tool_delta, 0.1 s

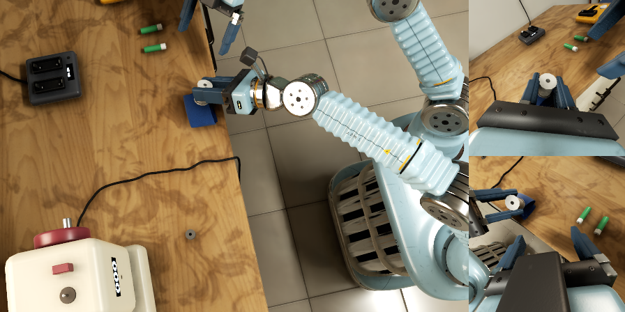R -70 854 501, -36 75 -56, -84 0 54, 94. L -69 863 385, -88 42 24, 44 47 77, 31. Camera 920, -1 96 27, 100 1 0

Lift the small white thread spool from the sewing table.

R500500500500500500500 L494505503500500500497
